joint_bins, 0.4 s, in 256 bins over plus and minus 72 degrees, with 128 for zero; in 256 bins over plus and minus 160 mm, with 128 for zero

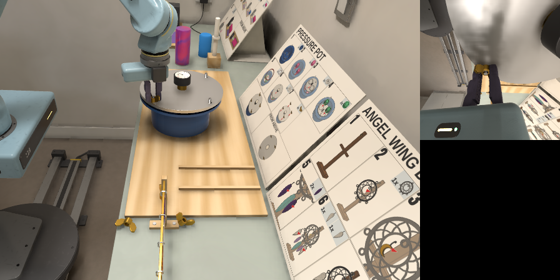R joints -25 29 -35 111 8 55 36, 520 -15 133, 0 0 -100, 96 29 0, 14. Torso joints 448. Base. Camera 565 -737 549, 11 79 -60, 99 -8 8

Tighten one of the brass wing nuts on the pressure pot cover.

127 129 126 128 129 129 133 0 128 128 128 128
